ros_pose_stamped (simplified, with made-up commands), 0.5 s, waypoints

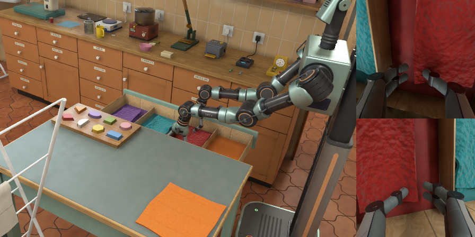R 611 -95 723, 21 11 -97, 97 -16 19, 29, tips 0 -24 146, 12 23 147, -12 22 147. L 637 98 721, 19 -3 -98, -97 13 -19, 28, tips 0 23 145, 12 -22 147, -12 -22 147. Base. Camera 207 1573 1811, 24 -82 -52, -94 -33 9
right_pose: {position: {x: 0.6105, y: -0.0948, z: 0.7225}, orientation: {x: 0.752, y: 0.649, z: 0.116, w: 0.024}}
right_gripper: {position: 0.0293}
right_thumb: {thumb_x: 0.0000, thumb_y: -0.0238, thumb_z: 0.1456}
right_index: {index_x: 0.0115, index_y: 0.0227, index_z: 0.1467}
right_middle: {middle_x: -0.0115, middle_y: 0.0225, middle_z: 0.1469}
left_pose: {position: {x: 0.6365, y: 0.0975, z: 0.7214}, orientation: {x: -0.655, y: 0.749, z: -0.073, w: 0.062}}
left_gripper: {position: 0.0279}
left_thumb: {thumb_x: 0.0000, thumb_y: 0.0227, thumb_z: 0.1454}
left_index: {index_x: 0.0115, index_y: -0.0223, index_z: 0.1467}
left_middle: {middle_x: -0.0115, middle_y: -0.0224, middle_z: 0.1467}
base: {forward: 0.0000, left: 0.0000, turn_left: 0.000}

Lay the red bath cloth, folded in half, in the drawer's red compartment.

right_pose: {position: {x: 0.6097, y: -0.0941, z: 0.7385}, orientation: {x: 0.752, y: 0.646, z: 0.132, w: 0.009}}
right_gripper: {position: 0.0282}
right_thumb: {thumb_x: 0.0000, thumb_y: -0.0234, thumb_z: 0.1457}
right_index: {index_x: 0.0115, index_y: 0.0217, index_z: 0.1467}
right_middle: {middle_x: -0.0115, middle_y: 0.0216, middle_z: 0.1471}
left_pose: {position: {x: 0.6365, y: 0.0981, z: 0.7358}, orientation: {x: -0.657, y: 0.746, z: -0.094, w: 0.044}}
left_gripper: {position: 0.0307}
left_thumb: {thumb_x: 0.0000, thumb_y: 0.0254, thumb_z: 0.1454}
left_index: {index_x: 0.0115, index_y: -0.0230, index_z: 0.1467}
left_middle: {middle_x: -0.0115, middle_y: -0.0230, middle_z: 0.1470}
